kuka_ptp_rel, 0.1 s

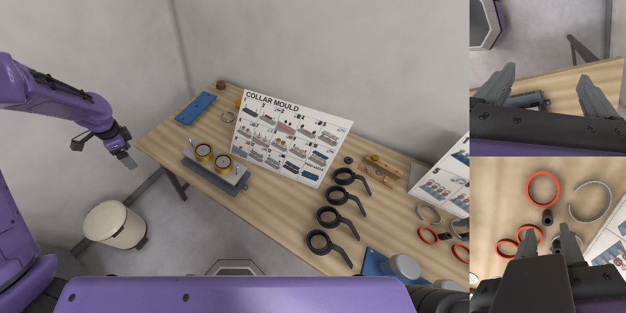R joints 95 103 63 66 -58 -82 -99, 263 -752 886, 1 0 -100, 100 -10 1, 36. L joints 141 12 -13 99 12 -47 -64, 500 380 981, 1 0 -100, 85 52 0, 92. Torso joints 808. Base. Head 0 55. Camera 122 0 1514, 57 0 -82, 0 -100 0

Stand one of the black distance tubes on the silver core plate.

R: PTP_REL {A1 -0.14, A2 -0.49, A3 -0.88, A4 -0.43, A5 0.27, A6 0.78, A7 -0.40}
